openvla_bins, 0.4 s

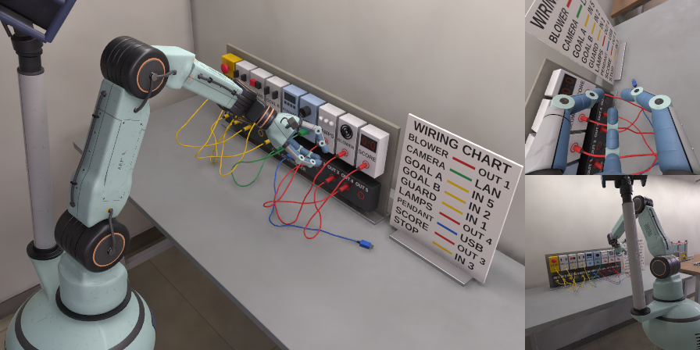R 143 -50 1393, 81 57 16, -59 75 30, 29, tips 0 -22 147, 19 12 147, -19 11 147. Base. Camera 1044, -1 -81 -59

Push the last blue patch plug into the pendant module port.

128 128 128 128 128 128 51 128 128 128 128 128 128 128 128 128 137 84 128
